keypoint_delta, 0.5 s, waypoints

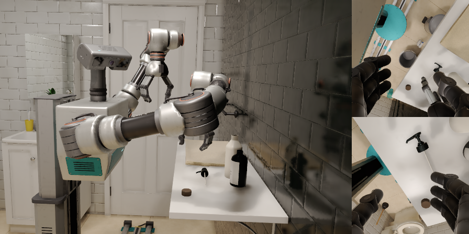R 78 266 1089, -7 100 0, 89 7 -44, 74, tips 0 -52 145, 23 39 147, 0 39 147, -23 39 147. L -75 106 1195, 0 100 0, 91 0 41, 66, tips 0 45 145, 23 -38 147, 0 -38 147, -23 -38 147. Base. Camera 1419, 0 15 99, 100 -3 0

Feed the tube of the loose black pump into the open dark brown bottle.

R540515533526506466509495537t500510500i500495500m500495500r500495500 L499501500489500501507499503t500493500i500502500m500502500r500502500 B500500500
